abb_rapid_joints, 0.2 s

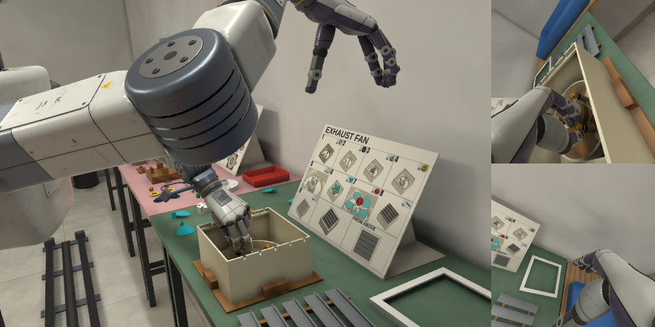R joints 100 29 -66 86 -114 99 -129, 623 -123 1260, 0 0 -100, 100 0 0, 96, tips 15 -12 123, 21 106 124, 4 106 125, -13 107 122, -28 104 102. L joints 45 60 -73 122 46 -41 -1, 455 151 865, 25 5 -97, -43 90 -7, 8, tips 16 -33 124, 24 -56 125, 6 -56 125, -10 -40 61, -21 -39 55. Torso joints 731. Base. Camera 353 -762 1346, 14 95 -29, 98 -17 -8
T_ROB_R: MoveAbsJ [100.4,28.8,-65.6,86.5,-114.1,98.5,-129.1], vmax, fine, tool0;
T_ROB_R: g_MoveTo 96.0;
T_ROB_R: Set_thumb [15.0,-12.0,123.1];
T_ROB_R: Set_index [21.1,105.6,124.2];
T_ROB_R: Set_middle [4.0,106.2,125.3];
T_ROB_R: Set_ring [-12.5,106.7,121.6];
T_ROB_R: Set_little [-28.1,104.4,102.2];
T_ROB_L: MoveAbsJ [44.6,60.0,-72.7,122.1,46.2,-41.1,-1.4], vmax, fine, tool0;
T_ROB_L: g_MoveTo 8.4;
T_ROB_L: Set_thumb [16.0,-32.7,124.2];
T_ROB_L: Set_index [24.1,-55.6,125.2];
T_ROB_L: Set_middle [6.3,-56.5,125.0];
T_ROB_L: Set_ring [-9.7,-39.8,60.8];
T_ROB_L: Set_little [-20.8,-39.4,54.9];
Set_torso [730.8];
Set_base [0.0,0.0,0.0];

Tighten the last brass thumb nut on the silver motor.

T_ROB_R: MoveAbsJ [100.4,28.7,-65.6,86.4,-114.1,98.5,-129.2], vmax, fine, tool0;
T_ROB_R: Set_thumb [14.9,-11.9,123.1];
T_ROB_L: MoveAbsJ [54.8,59.1,-79.5,114.7,76.8,-40.9,-36.7], vmax, fine, tool0;
T_ROB_L: g_MoveTo 0.0;
T_ROB_L: Set_thumb [15.9,-46.8,119.9];
T_ROB_L: Set_index [22.5,-48.1,122.2];
T_ROB_L: Set_middle [5.3,-48.5,122.0];
T_ROB_L: Set_ring [-9.7,-40.8,57.8];
T_ROB_L: Set_little [-20.8,-39.7,53.7];
Set_base [0.0,0.1,0.0];
